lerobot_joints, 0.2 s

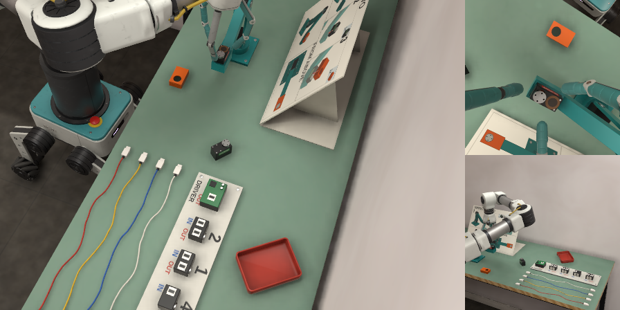R joints 112 28 -99 94 -75 88 150, 514 -21 159, -1 0 -100, -9 100 0, 57, tips 0 -35 199, 30 17 199, -31 17 199. Torso joints 273. Camera 846 -807 1095, -17 49 -86, 90 42 6
{"j1.pos": 112.4, "j2.pos": 28.0, "j3.pos": -98.9, "j4.pos": 94.3, "j5.pos": -75.5, "j6.pos": 88.3, "j7.pos": 150.0, "grip.pos": 33, "thumb_x.pos": 0.0, "thumb_y.pos": -34.9, "thumb_z.pos": 199.0, "index_x.pos": 30.3, "index_y.pos": 17.1, "index_z.pos": 199.0, "middle_x.pos": -30.6, "middle_y.pos": 17.0, "middle_z.pos": 199.4, "t1.pos": 273.1}

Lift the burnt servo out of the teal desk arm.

{"j1.pos": 112.4, "j2.pos": 27.9, "j3.pos": -99.0, "j4.pos": 94.2, "j5.pos": -75.9, "j6.pos": 88.0, "j7.pos": 150.1, "grip.pos": 33, "thumb_x.pos": 0.0, "thumb_y.pos": -34.5, "thumb_z.pos": 199.0, "index_x.pos": 30.6, "index_y.pos": 16.8, "index_z.pos": 199.0, "middle_x.pos": -30.6, "middle_y.pos": 17.1, "middle_z.pos": 199.4, "t1.pos": 273.2}
